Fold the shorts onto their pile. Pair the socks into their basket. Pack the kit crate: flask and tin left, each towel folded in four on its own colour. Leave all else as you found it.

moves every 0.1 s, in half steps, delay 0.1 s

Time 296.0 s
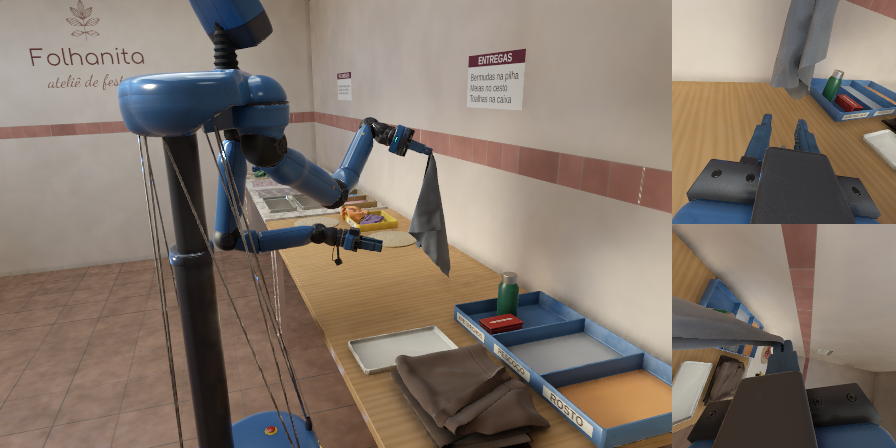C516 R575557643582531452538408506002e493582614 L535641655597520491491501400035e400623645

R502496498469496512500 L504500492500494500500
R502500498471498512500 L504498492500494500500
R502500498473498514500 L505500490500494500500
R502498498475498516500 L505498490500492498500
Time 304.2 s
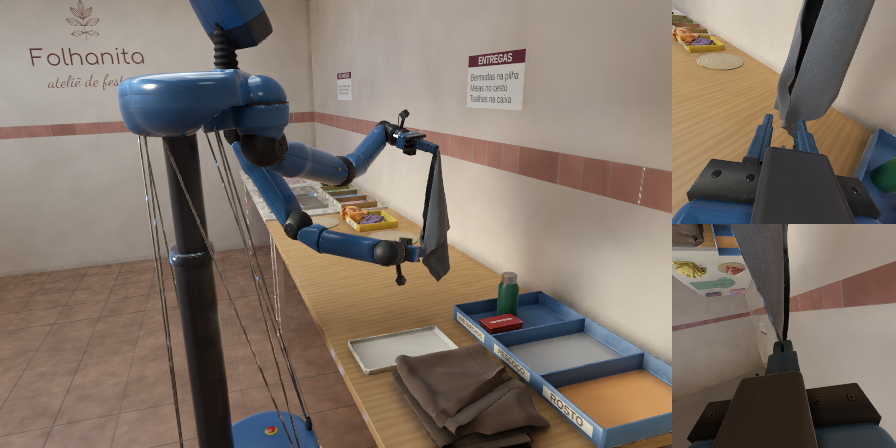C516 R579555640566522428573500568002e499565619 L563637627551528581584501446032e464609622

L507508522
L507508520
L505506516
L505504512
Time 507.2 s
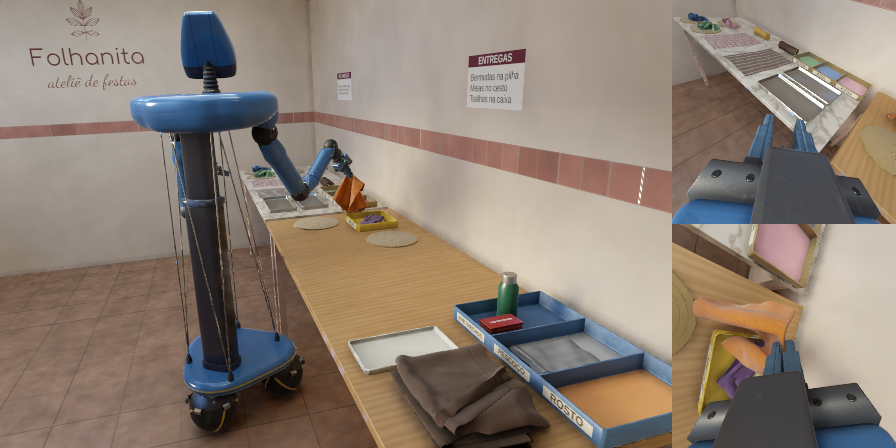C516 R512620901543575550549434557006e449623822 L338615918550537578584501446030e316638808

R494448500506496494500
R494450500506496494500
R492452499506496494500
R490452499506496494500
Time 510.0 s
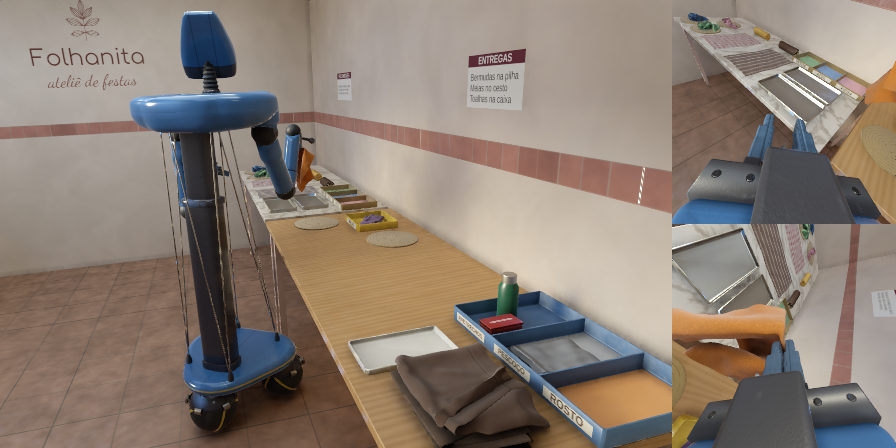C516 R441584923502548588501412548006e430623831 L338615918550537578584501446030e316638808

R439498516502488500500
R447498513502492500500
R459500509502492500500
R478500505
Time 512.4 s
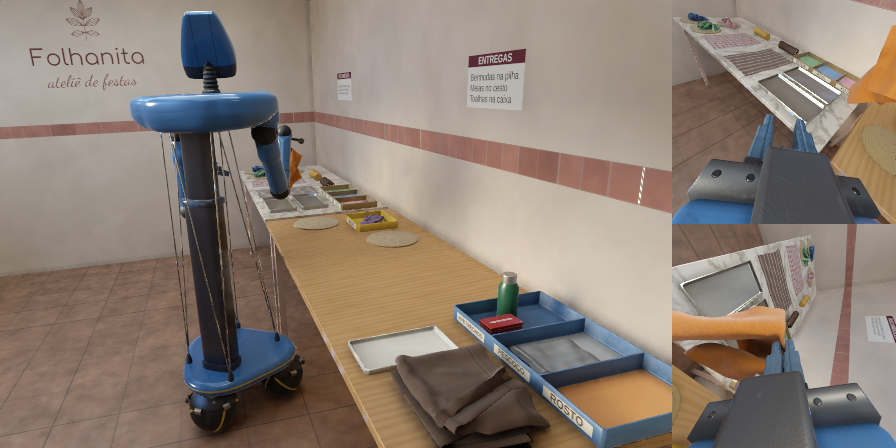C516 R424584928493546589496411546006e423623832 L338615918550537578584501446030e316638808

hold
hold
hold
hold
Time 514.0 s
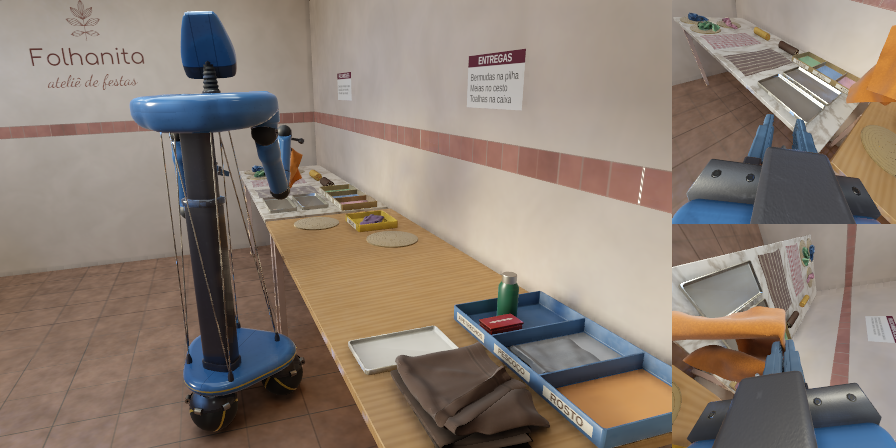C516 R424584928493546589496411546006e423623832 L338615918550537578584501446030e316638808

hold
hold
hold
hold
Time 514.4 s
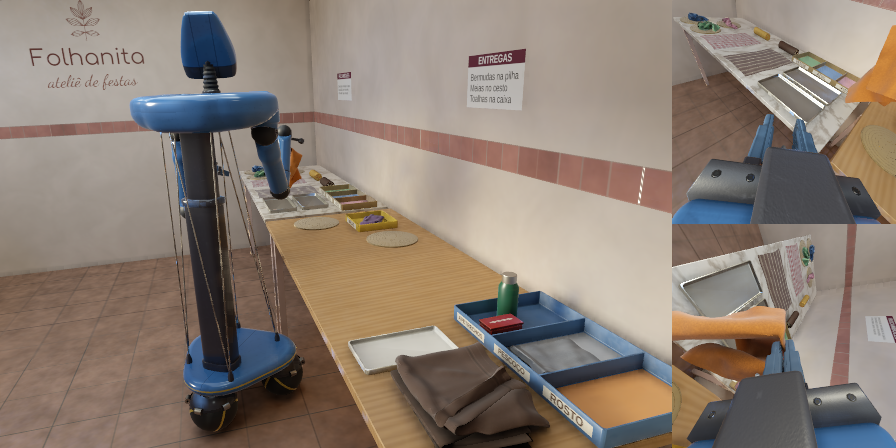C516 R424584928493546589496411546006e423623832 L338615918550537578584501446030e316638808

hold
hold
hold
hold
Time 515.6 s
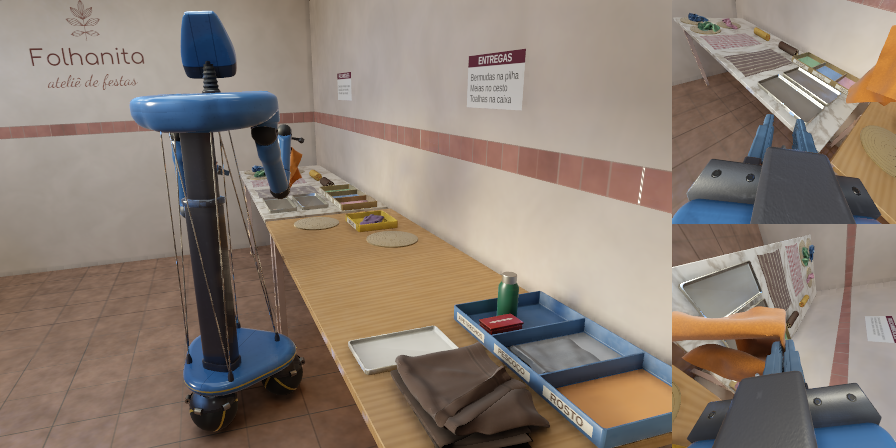C516 R424582928493546589496411546006e424621833 L338614918550537578584501446030e316637809

R498450498e499454508 L500450498e499460508
R500452498e500456506 L500454500e500460506
R500456500e500458504 L500458500e500460504
R500462500e500460500 L500462500e500460500
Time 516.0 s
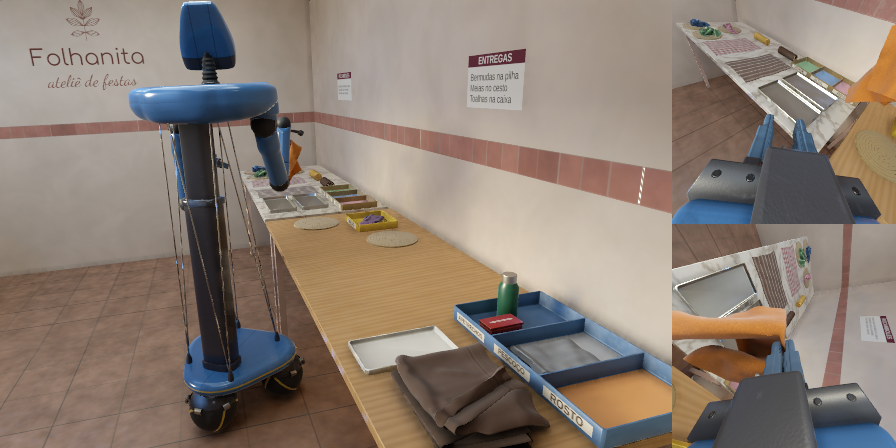C516 R424572928493546589496411546006e424612834 L338604918550537578584501446030e316628810

R500462500e500460500 L500462500e500460498
R500462498e500460500 L500462498e500460498
R500458498e500460502 L500460498e500460500
R500460500e500460500 L498460500e500460500
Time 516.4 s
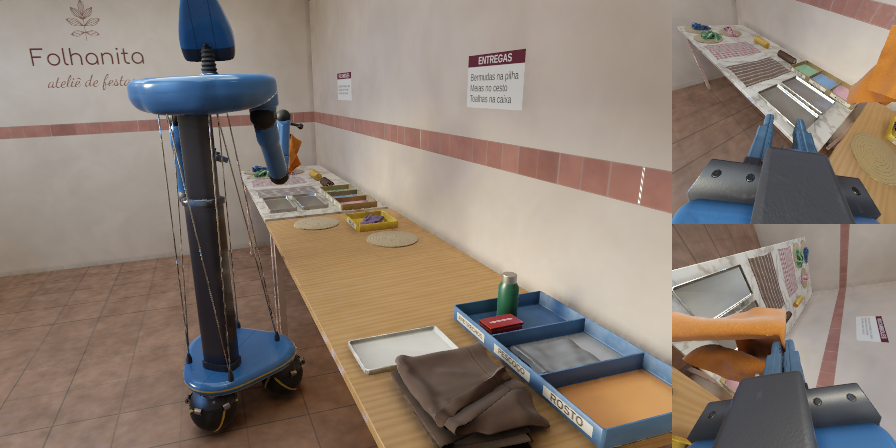C516 R424564928493546589496411546006e424603834 L338595918550537578584501446030e316620810

R500460500e500458500 L498460500e500460500
R500462500e500460500 L500462500e500460500
R500462500e500462500 L500464500e500460498
R500470498e498466494 L500470500e501460492
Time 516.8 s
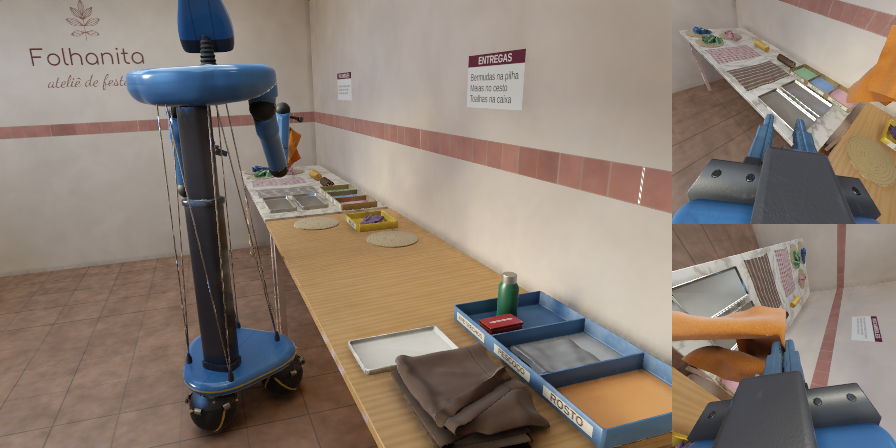C516 R424555928493546589496411546006e424594834 L338586918550537578584501445030e316611810

R500482498e499478492 L500482498e501470492
R500494498500500500500
R500500500
hold
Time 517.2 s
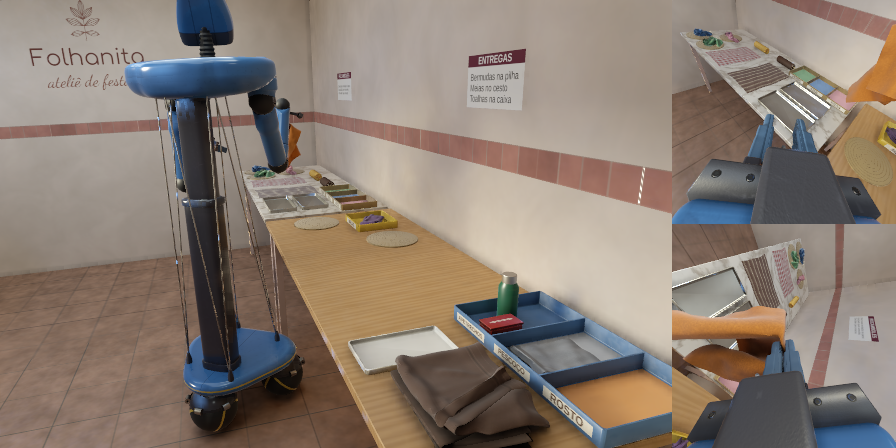C516 R424551928493546588496411546006e423589832 L338582918550538578584501445030e316605808

hold
hold
hold
hold
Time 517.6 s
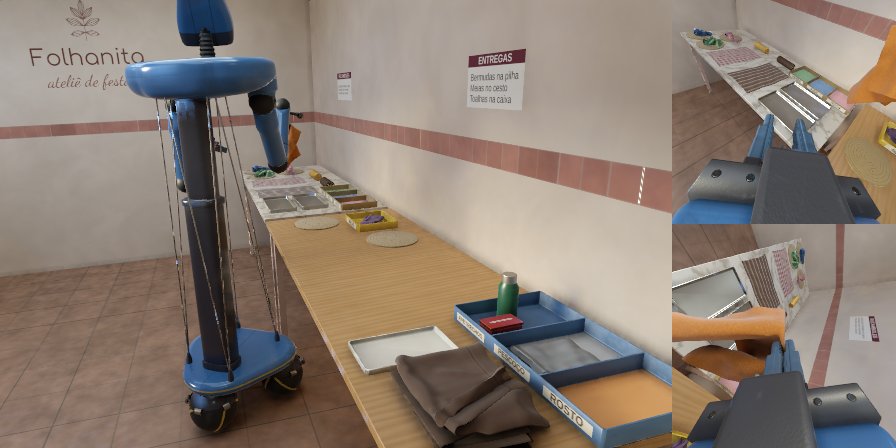C516 R424551928493546588496411546006e424589832 L338582918550537578584501446030e316605808

hold
B498499500
B496497500
B492494500
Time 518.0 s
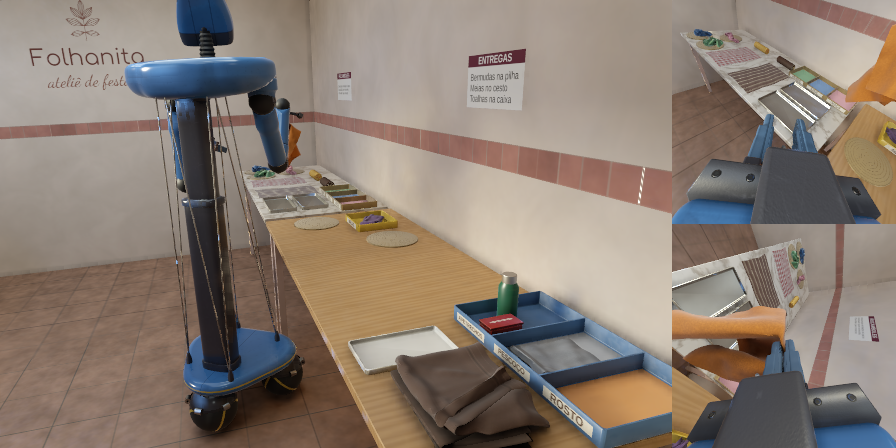C516 R424551928493546588496411546006e424589832 L338582918550537578584501446030e316605808

B488492500
B484490499
B481487499
B478485499
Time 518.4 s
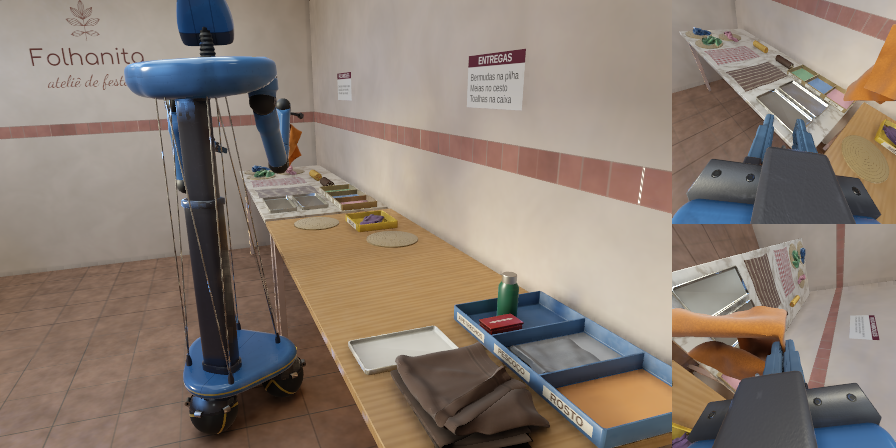C516 R426551922493546588496411546006e425589826 L339582913550538578584501445030e318605802

B475483499
B472481499
B469478500
R500498496 B466477499
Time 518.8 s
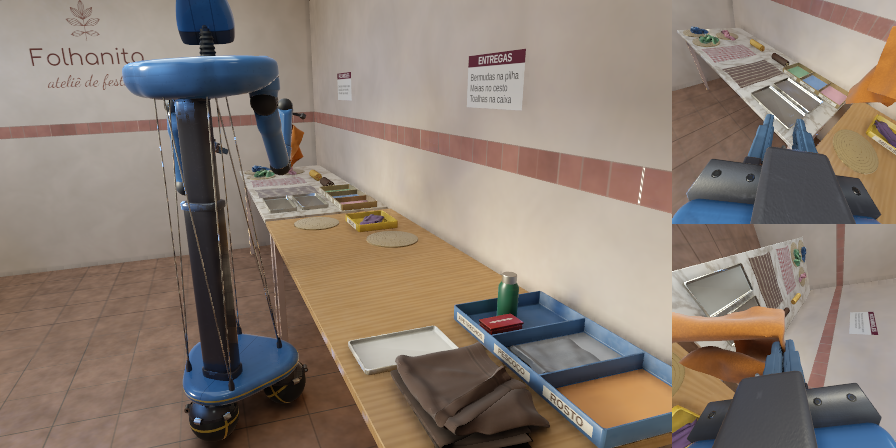C516 R430551909494546588496411546006e429589813 L343582900550537578584501445030e322605790

B463475499
B461473499
B459471499
B457471498
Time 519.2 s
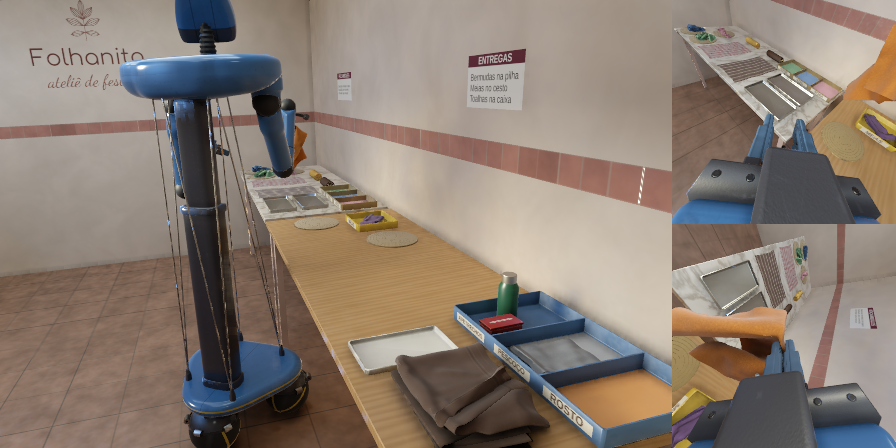C516 R436551890494546588496411546006e435589794 L349582881551537578583501445030e327605771

B454470498
B453468499
B452467499
B451466499
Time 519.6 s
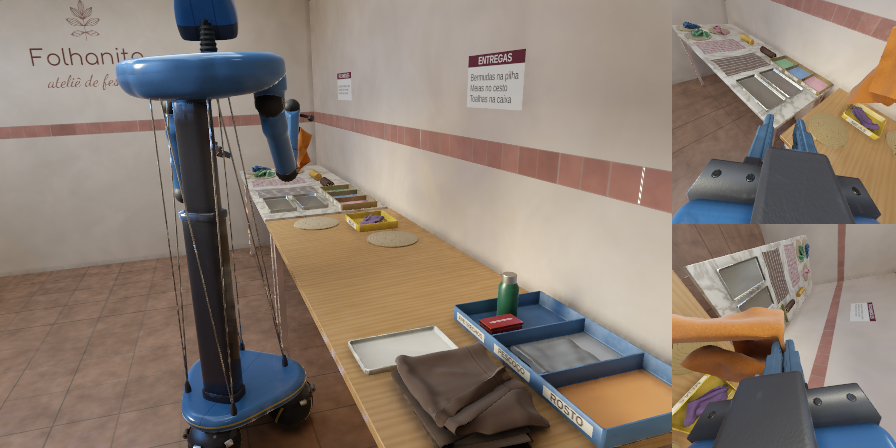C516 R444551863494546588496411546006e443589764 L357582854551537577583501445030e336605742

B450466498
B449465498
B449465498
B448465499
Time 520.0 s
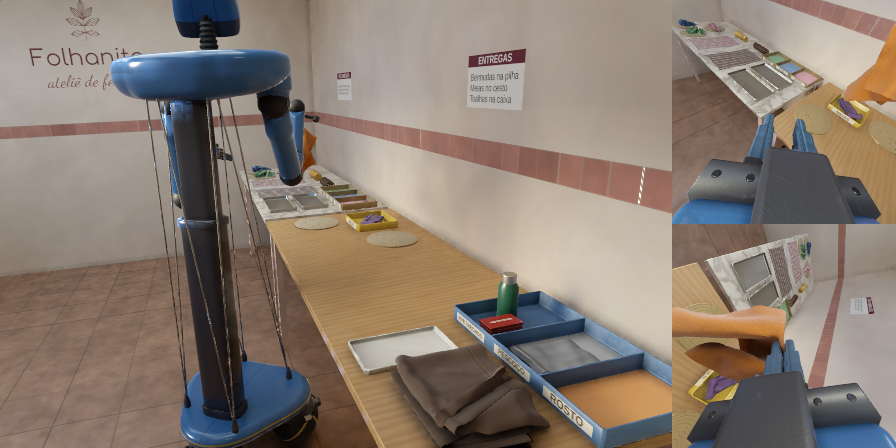C516 R451551840495546589497411546006e449589744 L364582832551537577583501444030e341605722

B449466499
B450466498
B450466498
B451466499
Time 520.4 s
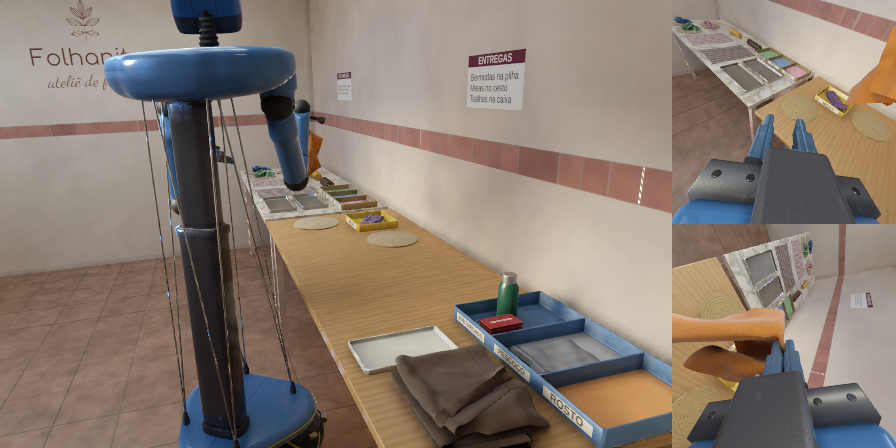C516 R459551813495546589497411546006e456589718 L372582805552537577583501444030e348605696

B452467499
B454469499
B456470498
B458471498
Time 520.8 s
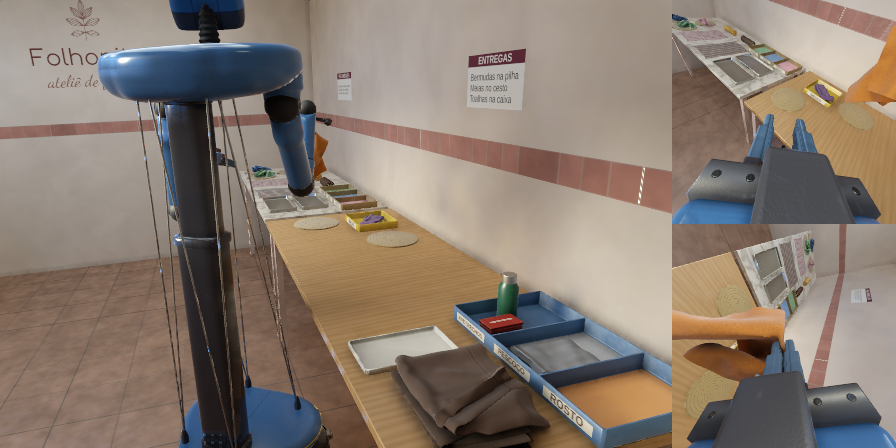C516 R466551787495546589497411546006e463589692 L379582780552537577582501443030e355605671

B459472499
B462474499
B464476499
B467478499
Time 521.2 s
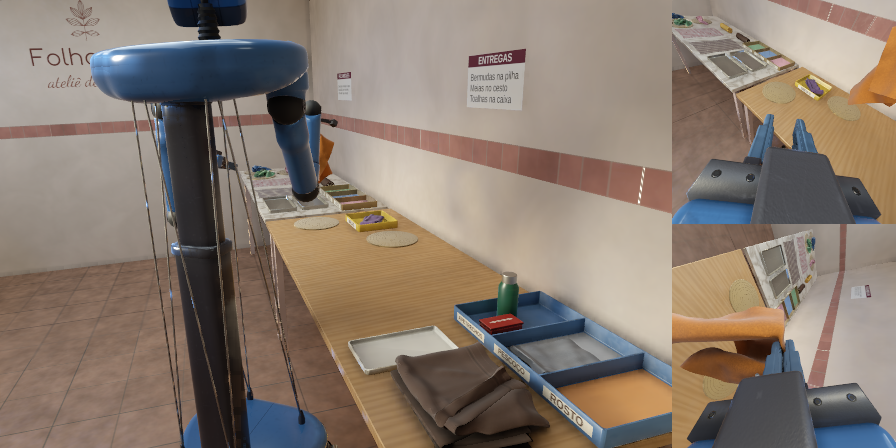C516 R473551763496546589497411546006e470589666 L386582756552537577582501443030e362605645

B470480499
B473481499
B476483500
B480486500
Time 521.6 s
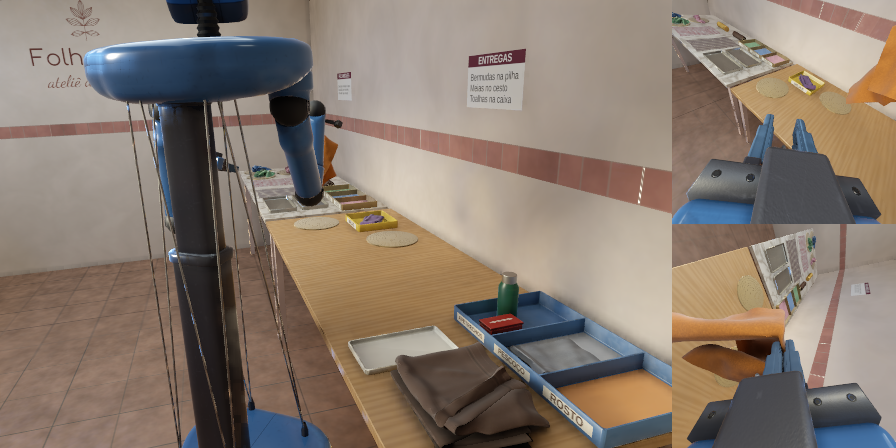C516 R477551749496546589497411546006e473589655 L390582743553537576582501443030e365605634

B483489499
B486491499
B490493500
B494496500
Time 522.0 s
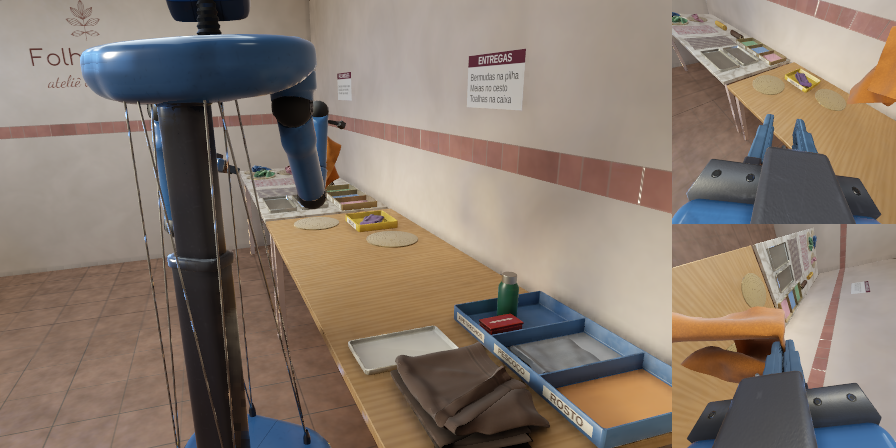C516 R479551740496546589498411546006e475589645 L392582733553537576582501443030e367605625

B497498500
hold
hold
hold
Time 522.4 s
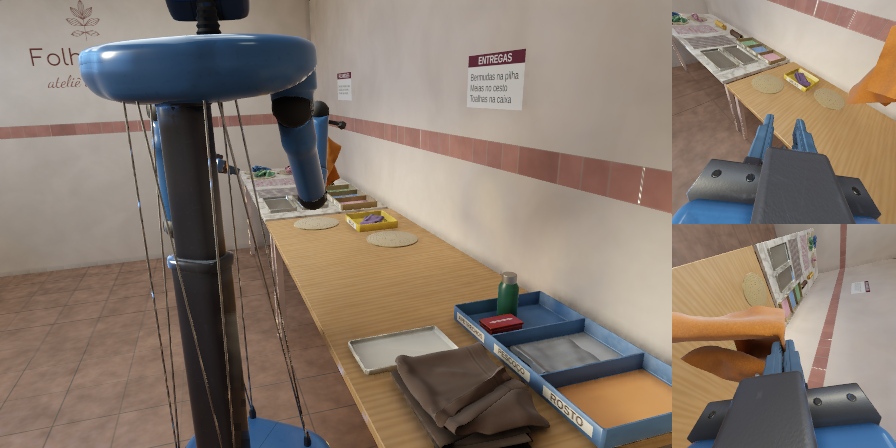C516 R480551738496546589497411546006e476589643 L393582732553537576582501443030e368605623

hold
hold
hold
hold
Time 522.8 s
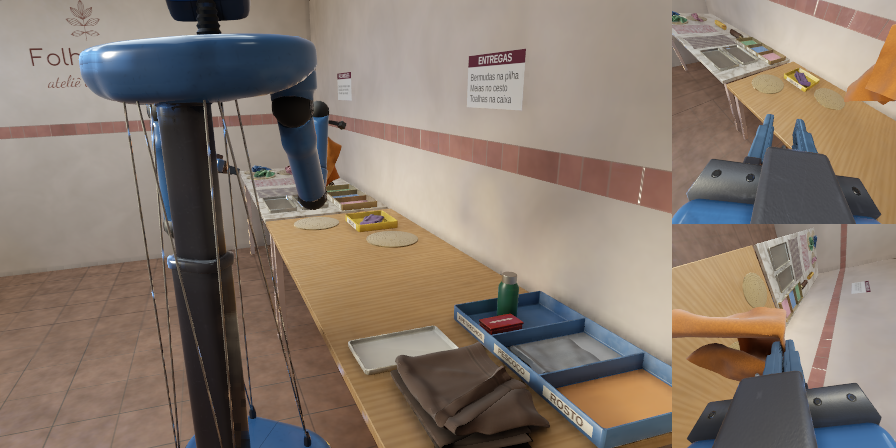C516 R480551739496546589497411546006e476589643 L393582732553537576582501443030e368605623

hold
hold
hold
hold
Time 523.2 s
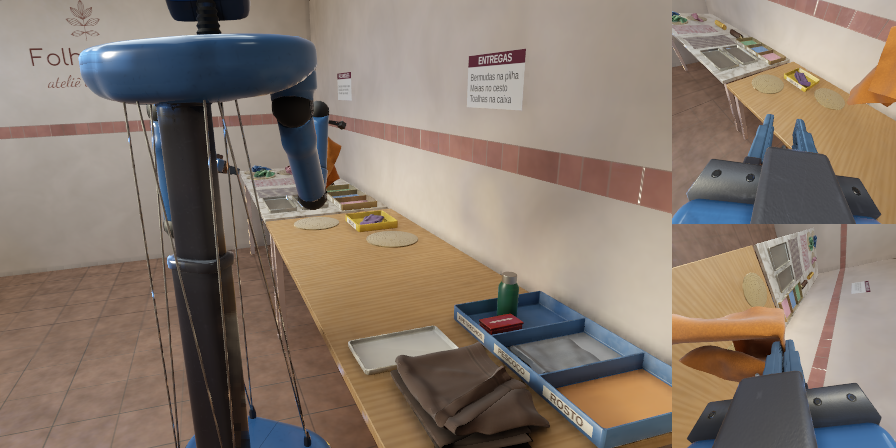C516 R480551739496546589497411546006e476589643 L393582732553537576582501443030e368605623

hold
hold
hold
hold
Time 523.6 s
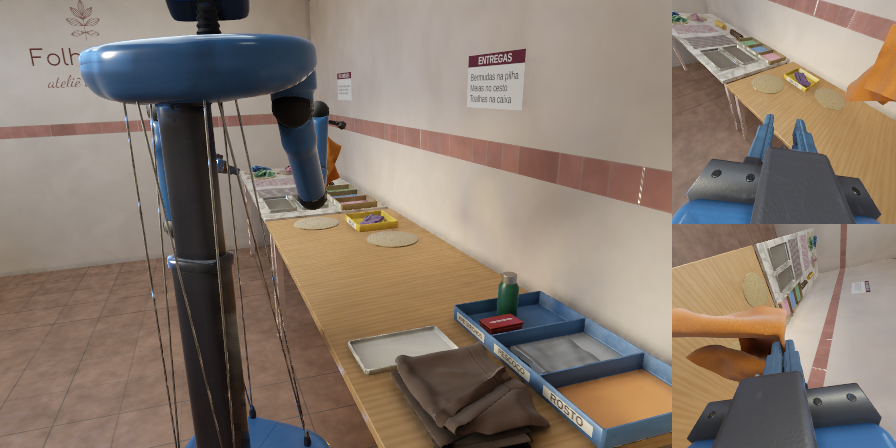C516 R480551739496546589497411546006e476589643 L393582732553537576582501443030e368605623

hold
hold
hold
hold
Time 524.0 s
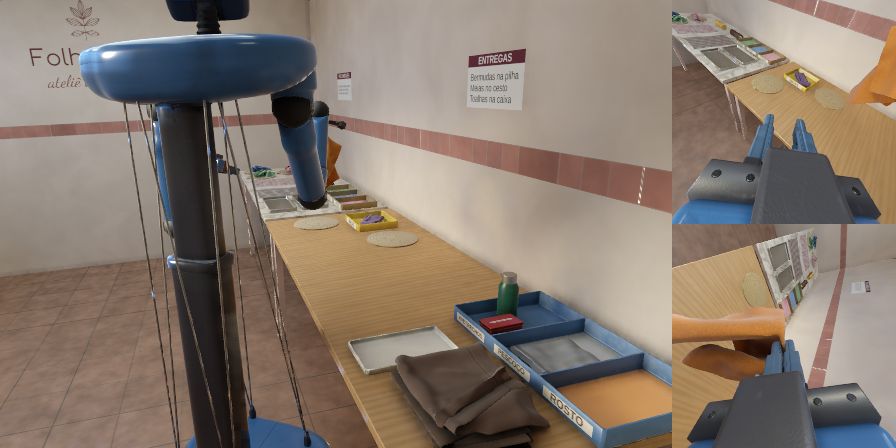C516 R480551739496546589497411546006e476589643 L393582732553537576582501443030e368605623

hold
hold
hold
hold
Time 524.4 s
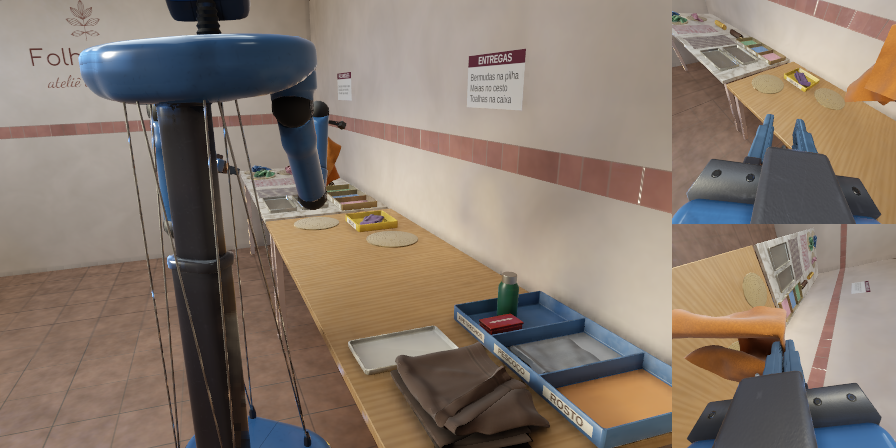C516 R480551739496546589497411546006e476589643 L393582732553537576582501443030e368605623

hold
hold
hold
hold
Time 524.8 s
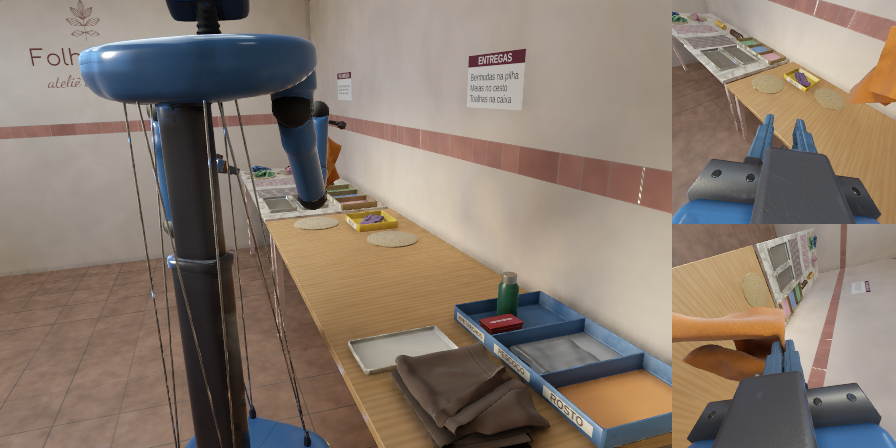C516 R480551739496546589497411546006e476589643 L393582732553537576582501443030e368605623

hold
hold
hold
hold
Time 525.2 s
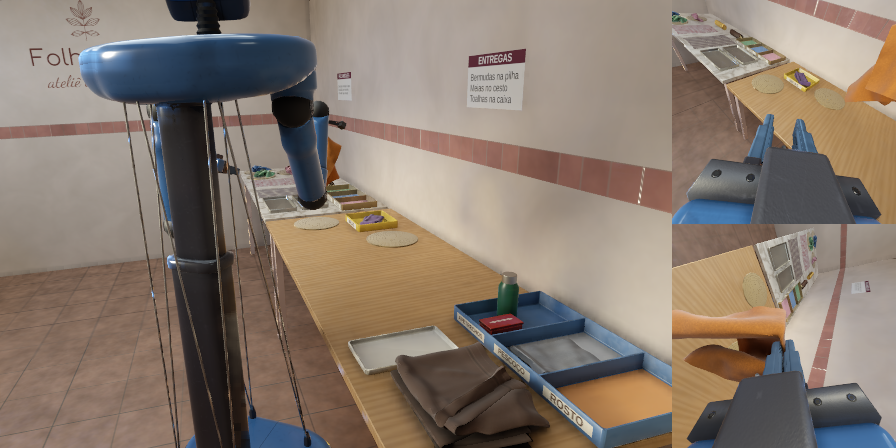C516 R480551739496546589497411546006e476589643 L393582732553537576582501443030e368605623

hold
hold
hold
hold
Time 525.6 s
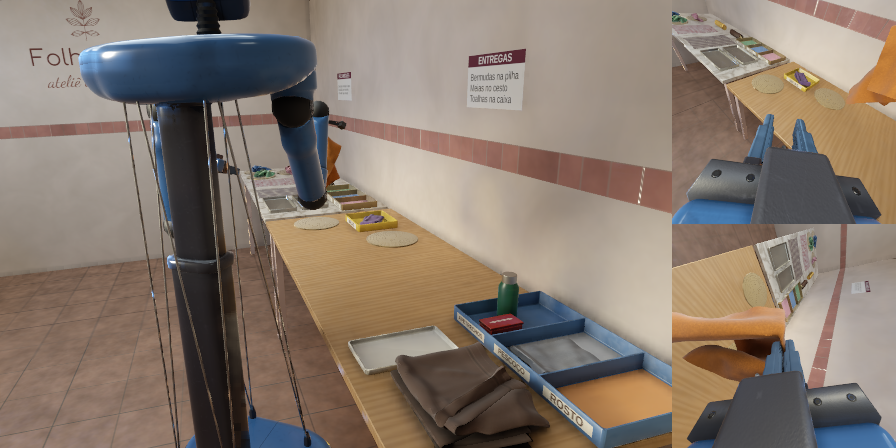C516 R480551739496546589497411546006e476589643 L393582732553537576582501443030e368605623

hold
hold
hold
hold
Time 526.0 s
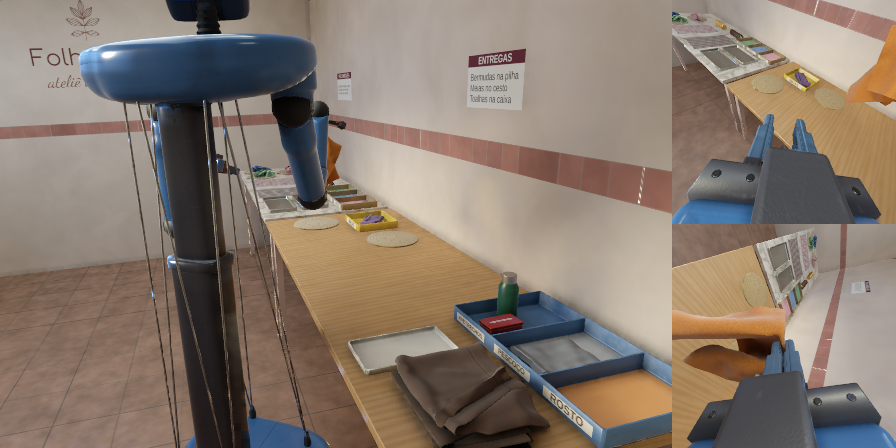C516 R480551739496546589497411546006e476589643 L393582732553537576582501443030e368605623

hold
hold
hold
hold
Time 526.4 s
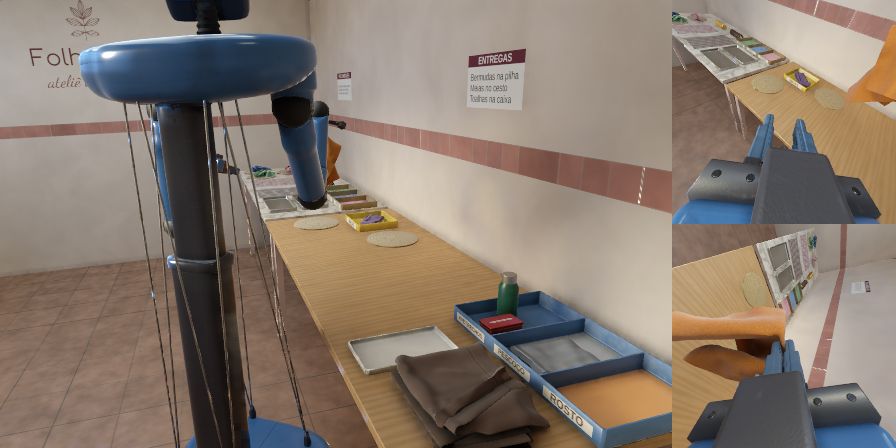C516 R480551739496546589497411546006e476589643 L393582732553537576582501443030e368605623

hold
hold
hold
hold
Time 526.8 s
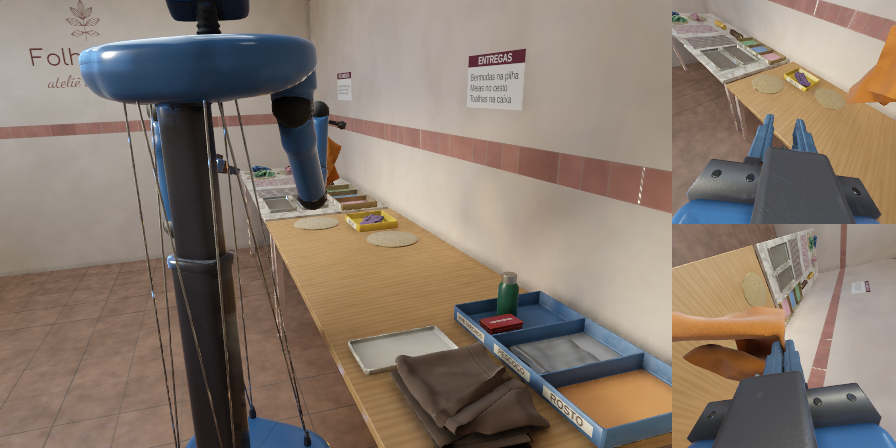C516 R480551739496546589497411546006e476589643 L393582732553537576582501443030e368605623

hold
hold
hold
hold
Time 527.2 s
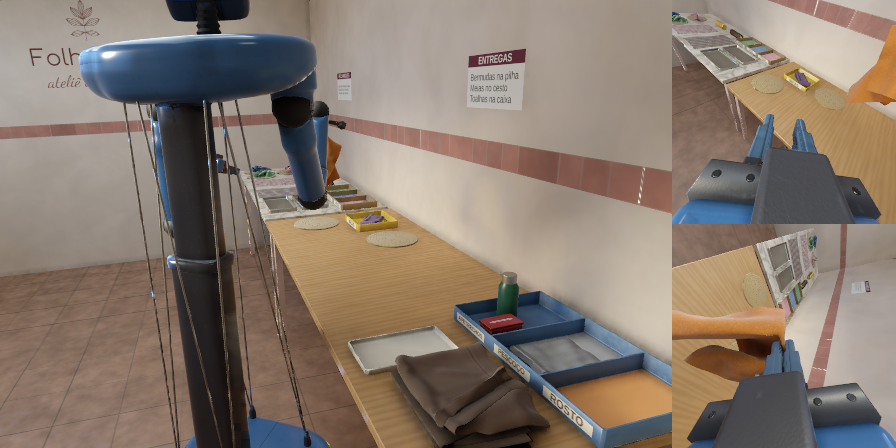C516 R480551739496546589497411546006e476589643 L393582732553537576582501443030e368605623

hold
hold
hold
hold
hold
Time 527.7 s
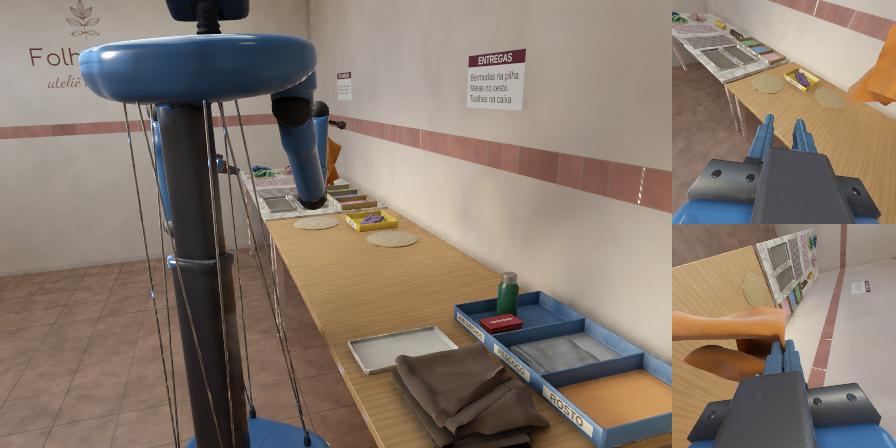C516 R480551739496546589497411546006e476589643 L393582732553537576582501443030e368605623

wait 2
R500500498500496500500 L504502504500506500504
R500500496500492500500 L509504509500514498500
R500500494500488500500 L515502513502520498500
R501500492500486500500 L521504517502524498500
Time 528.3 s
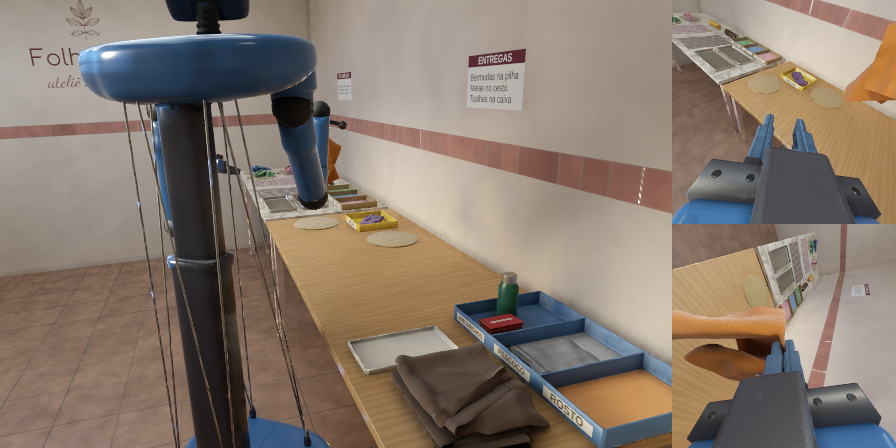C516 R480551738494546588496411546006e477589643 L394582733557537574579501439032e368605625

R501502492500484500500 L523504519500526498500
R501502490500482500500 L525504518500528498500
R499500488500480500500 L529504518502532498500
R499500488500480500500 L531504518502534498500
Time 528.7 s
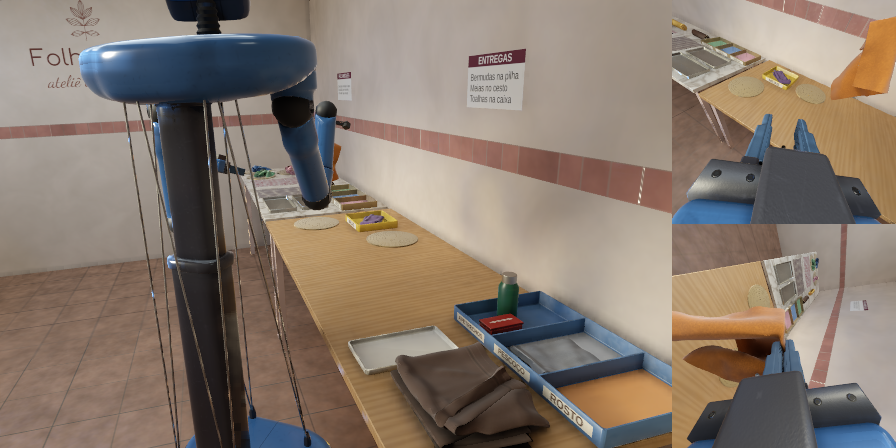C516 R480551736483546587491411545006e480590642 L399583737571535561565500424034e366605635

R499500490500480500500 L531502516502534498500
R501500490500478500500 L531502514502534498500
R501498490500478500500 L533502514500536498500
R501498488500480500500 L535502514500534498500
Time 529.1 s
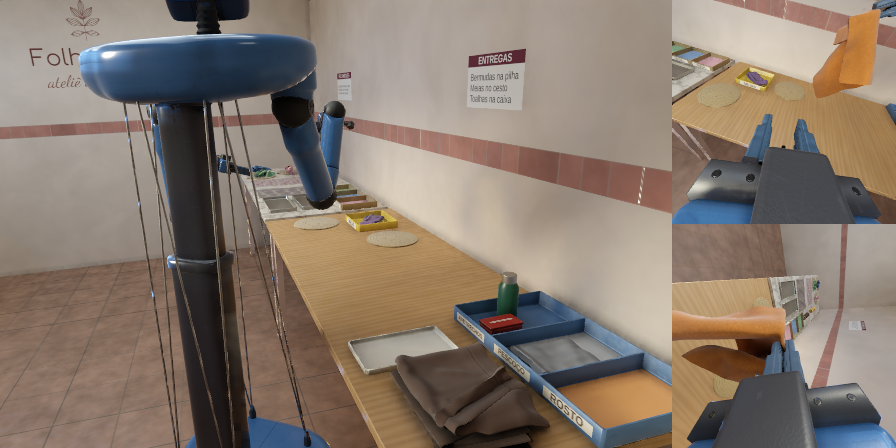C516 R480551734469546583483411543006e484589642 L405584741585533541544501410034e365603648

R503498488502480500500 L535500512502532498500
R503498490500482500500 L538500508502532496500
R501498492500482500500 L540500505500530496500
R501500492500482502500 L540500503498528496504
